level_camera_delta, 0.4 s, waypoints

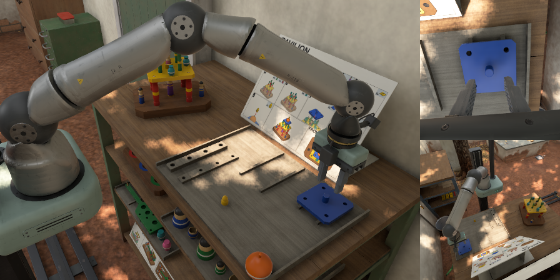R 287 579 629, -1 100 0, 56 0 -83, 40. Base. Camera 1533, 0 59 81, 100 0 0

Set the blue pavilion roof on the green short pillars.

R501551501500500500494 B500500500
